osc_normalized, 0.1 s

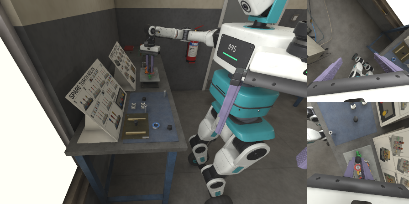R 430 -425 142, 0 0 -100, 86 -51 0, 22. L 306 378 323, 0 0 -100, 76 -65 0, 128. Base. Camera 532 523 542, -11 -80 -59, -99 13 1

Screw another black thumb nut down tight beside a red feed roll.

[-0.018, -0.047, -0.001, 0.001, -0.001, 0.102, 0.79, 0.000, 0.000, 0.000, 0.000, 0.000, 0.000, -1.00, 0.000, 0.000, 0.000]
